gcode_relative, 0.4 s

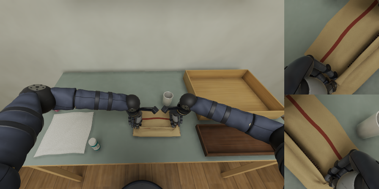R 446 -183 42, -46 -11 -88, 86 20 -47, 0, tips 14 53 119, 21 54 125, 2 55 125, -13 49 122, -28 51 109. L 438 29 43, -46 9 -88, -87 17 47, 0, tips 18 -52 119, 27 -58 126, 4 -51 123, -12 -50 122, -28 -52 110. Base. Head 0 49. Camera 128 0 673, 66 0 -75, 0 -100 0

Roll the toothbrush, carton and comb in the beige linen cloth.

T1 G91 G1 X0.1 Y0.1 Z-0.5 A-0.2 B1.7 C-0.5 S0.0
T2 G91 G1 X0.7 Y0.8 Z-1.0 A0.3 B1.7 C0.7 S0.0
T2 M100 (thumb) 0.1 -1.3 -0.1
T2 M100 (middle) 0.0 1.3 0.0
T2 M100 (little) -0.1 0.9 0.0
